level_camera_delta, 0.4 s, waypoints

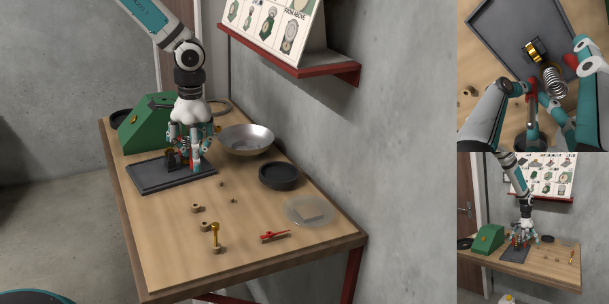R -99 520 919, -2 100 -1, 88 3 48, 16, tips 0 -17 147, 89 -29 145, 8 12 147, -10 13 147, -89 -29 145. Base. Camera 604, -1 50 87, 100 1 0

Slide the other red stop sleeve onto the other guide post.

R500498501500500500517t500490500i513496493m507509500r494507500l486495493 B500500500
